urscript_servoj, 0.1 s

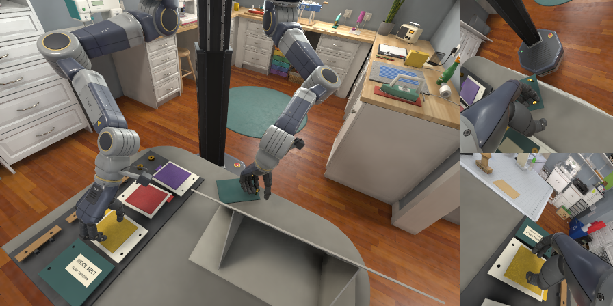R joints 52 76 -109 73 41 -59 87, 585 -383 59, 0 0 -100, 73 -68 0, 40, tips 15 19 124, 24 75 125, 6 74 125, -10 40 66, -21 39 60. L joints 9 66 -84 52 78 -86 -121, 534 61 40, 41 11 -91, 87 25 43, 40, tips 15 -19 124, 21 -75 125, 4 -75 125, -12 -75 122, -27 -77 109. Torso joints 567. Base. Camera 901 -167 597, -70 20 -69, 21 97 7
servoj([0.9121, 1.3311, -1.9080, 1.2807, 0.7188, -1.0314, 1.5125]) # right
rq_move(148) # right
set_thumb([0.015, 0.019, 0.124]) # right
set_index([0.024, 0.075, 0.125]) # right
set_middle([0.006, 0.074, 0.125]) # right
set_ring([-0.010, 0.040, 0.066]) # right
set_little([-0.021, 0.039, 0.060]) # right
servoj([0.1522, 1.1584, -1.4625, 0.9089, 1.3567, -1.5032, -2.1177]) # left
rq_move(148) # left
set_thumb([0.015, -0.019, 0.124]) # left
set_index([0.021, -0.075, 0.125]) # left
set_middle([0.004, -0.075, 0.125]) # left
set_ring([-0.012, -0.075, 0.122]) # left
set_little([-0.027, -0.077, 0.109]) # left
set_torso([0.567])
set_base([0.000, 0.000, 0.0000])

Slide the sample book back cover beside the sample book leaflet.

servoj([0.9116, 1.3298, -1.9088, 1.2793, 0.7180, -1.0301, 1.5129]) # right
rq_move(147) # right
set_thumb([0.015, 0.020, 0.124]) # right
set_index([0.024, 0.074, 0.125]) # right
set_middle([0.006, 0.075, 0.124]) # right
servoj([0.0807, 1.1813, -1.4647, 0.8238, 1.3553, -1.4981, -2.2762]) # left
rq_move(149) # left
set_index([0.021, -0.074, 0.126]) # left
set_base([0.000, 0.000, 0.0003])
